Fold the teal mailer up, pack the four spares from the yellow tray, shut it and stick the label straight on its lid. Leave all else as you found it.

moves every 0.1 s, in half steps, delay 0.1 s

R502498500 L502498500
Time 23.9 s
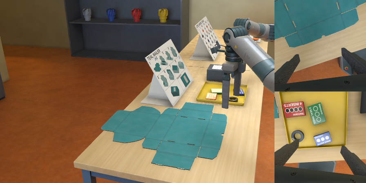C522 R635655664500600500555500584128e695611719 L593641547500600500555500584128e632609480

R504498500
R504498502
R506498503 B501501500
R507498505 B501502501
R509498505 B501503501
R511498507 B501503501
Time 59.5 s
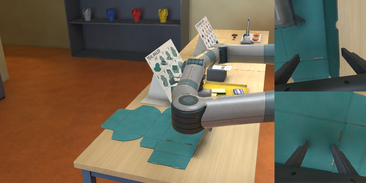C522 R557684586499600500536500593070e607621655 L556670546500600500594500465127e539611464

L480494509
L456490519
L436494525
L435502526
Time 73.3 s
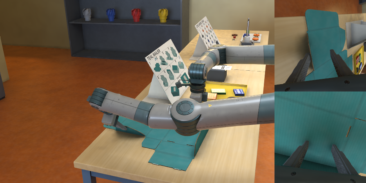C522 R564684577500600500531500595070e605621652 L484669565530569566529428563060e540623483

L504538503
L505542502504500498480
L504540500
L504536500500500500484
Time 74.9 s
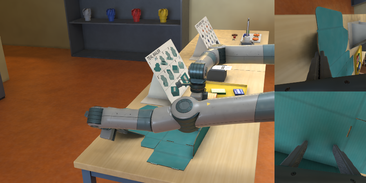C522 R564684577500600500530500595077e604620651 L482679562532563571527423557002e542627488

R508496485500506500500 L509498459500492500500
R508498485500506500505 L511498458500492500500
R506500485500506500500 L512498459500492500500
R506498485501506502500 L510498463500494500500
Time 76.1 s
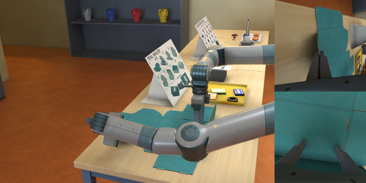C522 R566684572500600500536500593090e602621648 L483679552526563573522423559002e543635465

hold
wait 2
L504490498500500504500
L506480499504500512500
L510466497507500521500
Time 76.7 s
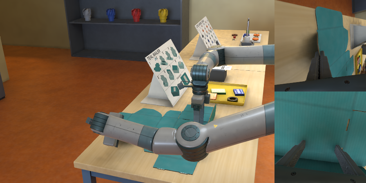C522 R566684572500600500536500593090e602621648 L483679552525563573523423559002e543635464

L513456495510500527500
L519446494513500532500
L523440492515502535500
L527436492515502537500e523506420
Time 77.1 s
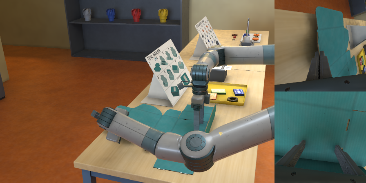C522 R566684572500600500535500594090e602621649 L485672551513563577536425555002e546638448

L530436493515502537500
L532438492515504537500
L535442490517504536500
L541446487517504536500
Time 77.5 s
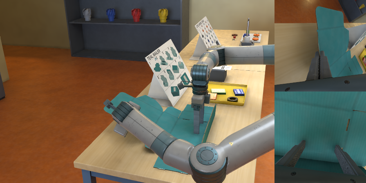C522 R566684572500600500535500594090e602621649 L490661549498557582554432549002e551639434

L544450485515504537500
L549452485515504537500
L551456484515504537500
L552460483515504537500
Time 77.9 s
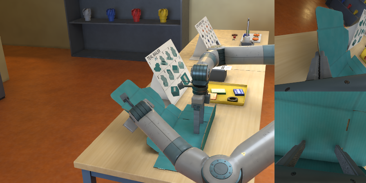C522 R566684572500600500535500594090e602621649 L497653546485547587570443543002e559641421

L552462483514504534500e538504443
L539472488508504523500
hold
hold
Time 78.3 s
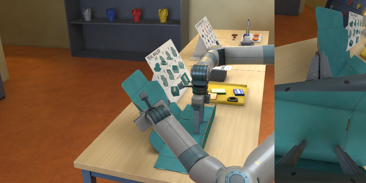C522 R566684572500600500535500594090e602622649 L504648543478536590580454538002e564642413

hold
L516490496502502508500
R504510503502500504500 L531482490507502517500
R504510503504500507500 L544478485511502528500
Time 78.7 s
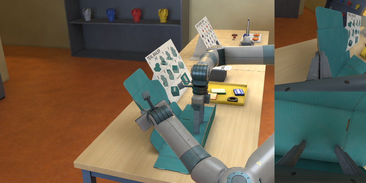C522 R566684572500600500535500594090e602621649 L505647543477534591582457538002e566642411

R504508503503502510500 L552478483511502533500
R505510504504502512500 L557480483513502536500
R505508504505502513500 L559482484513504536500
R505508504506502515500 L561486483514504538500
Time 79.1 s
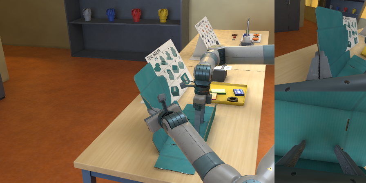C522 R566684572494600502535500594090e602621649 L513643540470522593589472535002e574643402

R505508504507502517500 L562490480514504538500
R505508504506502515500 L562496480514502538500
R505510504507502512500 L561498483513502536500
R505510504505502509500 L559498487511502533500
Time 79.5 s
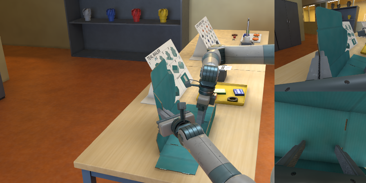C522 R566684572484599505535500594090e602621649 L523642536468506594594490533002e583645395

R503510505504502507500 L556500490510502527500
L552502490506502519500
L552504490505502513500
L548506492502502508500
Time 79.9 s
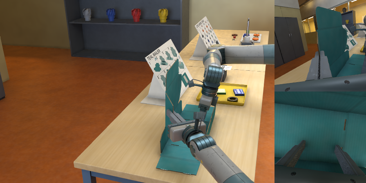C522 R566684572480598507535500594090e602621649 L531643533467496594594504533002e589648392

L545508494501502506500
L538508498
L532508501
L522506504498504496500
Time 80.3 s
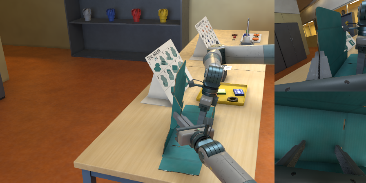C522 R566684572481598507535500594090e602621649 L536644530467492594594508534002e595651390

R500510504
hold
hold
L507502505498504501500
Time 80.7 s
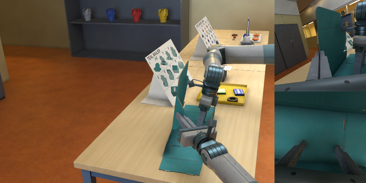C522 R566684572481598507535500594090e602621649 L538645530467491594594508534002e595650389

L506500499501506506500
L505500497500512509500
L504500495499516507500
L504500495498520505500
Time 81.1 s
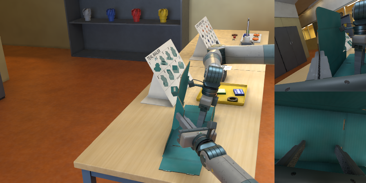C522 R566684572481598507535500594090e602621649 L538645529471489595595513530002e589639388

L503498496497524504500
L498498496495530503500
L496498497493534504500e459454517
L496498497493538504500
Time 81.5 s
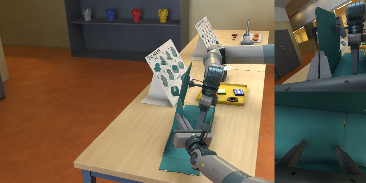C522 R566684572481598507535500594090e602621649 L538645529486490599597517516002e582628389

L497500499492540507500
L499500498493540508500
L502502499493540508500
L502502499493538508500
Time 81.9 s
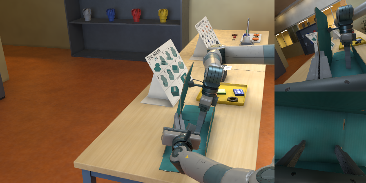C522 R566684572481598507535500594090e602621649 L537645528507493600598521495002e577625393

L502502499493532508500
R500510504500502500484 L500504500494526506500
R507502510501502502500 L500504500495518503500
R516488517502502504467
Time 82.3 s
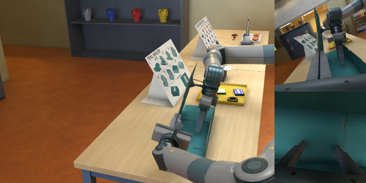C522 R566684572481598507535500594079e602621649 L537645528528498596593526474002e569623400

R526480536500500504500
R532474560497498506485
R536480583492498507500
R538488600489498506486
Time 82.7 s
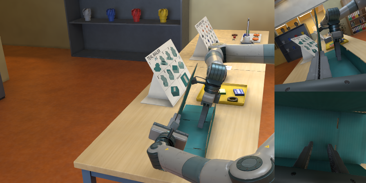C522 R570681579478597506535502594042e610619658 L537645528530498595592527471002e568623400

R539496606489498506500
R538500609489498506489
R532498605488496504500
R524496603487496500493e633490578
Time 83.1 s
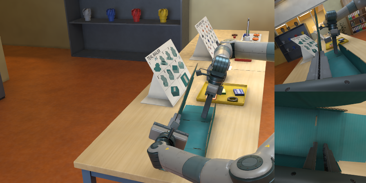C522 R577680597474597499533509594017e632619676 L537645528530499595592527471002e569623400

R510496599485496497500
R494494599483496493500
R484498593483494493500
R481502583485496494500 L500504500
